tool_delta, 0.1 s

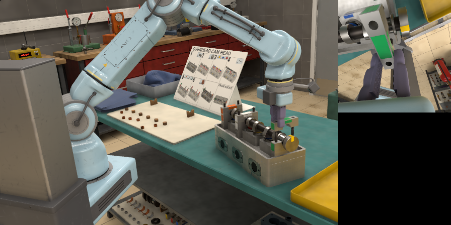R 266 349 884, 1 100 0, 34 0 -94, 18. Base. Camera 535, -3 32 95, 100 9 0

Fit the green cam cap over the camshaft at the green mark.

R499500503500500500482 B500500500
